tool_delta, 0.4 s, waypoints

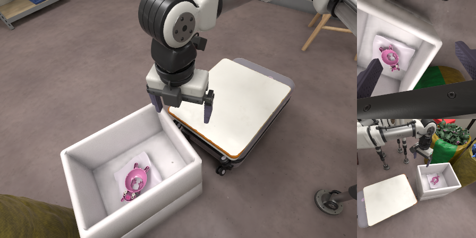R -30 357 264, -1 100 1, 94 1 -33, 110. Camera 897, -9 82 56, 99 11 0

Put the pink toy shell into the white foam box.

R505508498499500500500
